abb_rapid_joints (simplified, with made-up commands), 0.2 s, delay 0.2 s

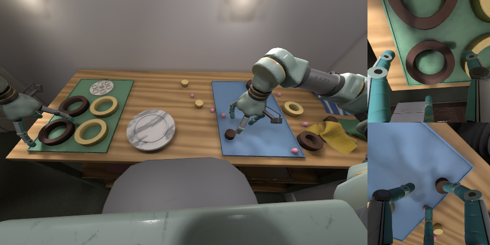R joints 80 55 -76 126 -133 121 119, 398 -248 74, 0 0 -100, 0 100 0, 66, tips 0 -41 147, 35 21 147, -35 21 147. L joints 99 77 -102 93 -121 104 -87, 430 523 68, 0 0 -100, 35 -94 0, 142, tips 0 82 147, 71 -41 147, -71 -41 147. Torso joints 305. Base. Camera 98 -3 510, 58 -3 -81, -5 -100 0
T_ROB_R: MoveAbsJ [79.9,54.6,-76.3,125.7,-133.0,120.8,118.9], v10, fine, tool0;
T_ROB_R: g_MoveTo 65.9;
T_ROB_R: Set_thumb [0.0,-40.9,146.5];
T_ROB_R: Set_index [35.4,20.6,146.6];
T_ROB_R: Set_middle [-35.4,20.6,146.6];
T_ROB_L: MoveAbsJ [99.5,77.2,-102.5,92.7,-121.1,104.4,-87.3], v10, fine, tool0;
T_ROB_L: g_MoveTo 142.1;
T_ROB_L: Set_thumb [0.0,82.0,146.6];
T_ROB_L: Set_index [71.1,-41.0,146.5];
T_ROB_L: Set_middle [-71.1,-41.0,146.5];
Set_torso [305.0];
Set_base [0.0,0.0,0.0];

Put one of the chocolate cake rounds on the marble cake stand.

T_ROB_R: MoveAbsJ [78.1,50.2,-75.8,130.6,-134.8,122.2,127.1], v100, fine, tool0;
T_ROB_R: g_MoveTo 66.0;
T_ROB_R: Set_thumb [0.0,-41.1,146.6];
T_ROB_R: Set_index [35.5,20.9,146.9];
T_ROB_R: Set_middle [-35.5,20.9,146.9];
